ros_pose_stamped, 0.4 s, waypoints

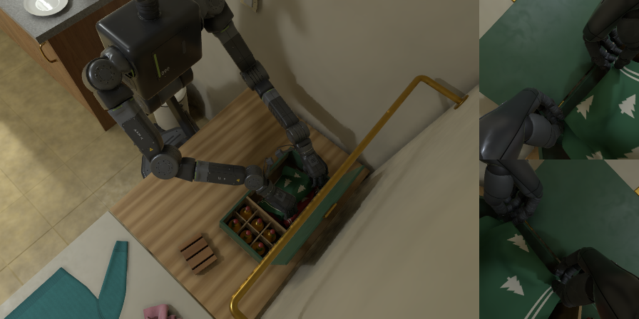R 665 -21 860, 33 0 -94, 90 29 32, 0, tips 18 47 121, 24 60 125, 4 58 125, -13 54 122, -27 56 110. L 671 138 864, 33 0 -94, -90 29 -32, 0, tips 14 -48 120, 20 -58 124, 4 -58 124, -13 -55 122, -28 -57 109. Base. Camera 692 -449 2052, -23 35 -91, 75 66 7
right_pose: {position: {x: 0.6646, y: -0.0208, z: 0.8595}, orientation: {x: 0.586, y: 0.793, z: 0.101, w: 0.135}}
right_gripper: {position: 0.0000}
right_thumb: {thumb_x: 0.0178, thumb_y: 0.0468, thumb_z: 0.1211}
right_index: {index_x: 0.0243, index_y: 0.0595, index_z: 0.1253}
right_middle: {middle_x: 0.0042, middle_y: 0.0583, middle_z: 0.1246}
right_ring: {ring_x: -0.0126, ring_y: 0.0535, ring_z: 0.1218}
right_little: {little_x: -0.0272, little_y: 0.0560, little_z: 0.1095}
left_pose: {position: {x: 0.6710, y: 0.1377, z: 0.8643}, orientation: {x: -0.586, y: 0.793, z: -0.102, w: 0.135}}
left_gripper: {position: 0.0000}
left_thumb: {thumb_x: 0.0135, thumb_y: -0.0483, thumb_z: 0.1201}
left_index: {index_x: 0.0202, index_y: -0.0584, index_z: 0.1243}
left_middle: {middle_x: 0.0042, middle_y: -0.0578, middle_z: 0.1237}
left_ring: {ring_x: -0.0126, ring_y: -0.0550, ring_z: 0.1218}
left_little: {little_x: -0.0277, little_y: -0.0572, little_z: 0.1095}
base: {forward: 0.0000, left: 0.0000, turn_left: 0.000}

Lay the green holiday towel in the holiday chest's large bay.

right_pose: {position: {x: 0.6713, y: -0.0214, z: 0.8508}, orientation: {x: 0.586, y: 0.792, z: 0.103, w: 0.137}}
right_thumb: {thumb_x: 0.0189, thumb_y: 0.0698, thumb_z: 0.1081}
right_index: {index_x: 0.0204, index_y: 0.0405, index_z: 0.1173}
right_middle: {middle_x: 0.0048, middle_y: 0.0502, middle_z: 0.1207}
left_pose: {position: {x: 0.6772, y: 0.1373, z: 0.8552}, orientation: {x: -0.586, y: 0.792, z: -0.103, w: 0.138}}
left_thumb: {thumb_x: 0.0186, thumb_y: -0.0692, thumb_z: 0.1082}
left_index: {index_x: 0.0199, index_y: -0.0425, index_z: 0.1178}
left_middle: {middle_x: 0.0047, middle_y: -0.0514, middle_z: 0.1211}
left_ring: {ring_x: -0.0126, ring_y: -0.0558, ring_z: 0.1217}
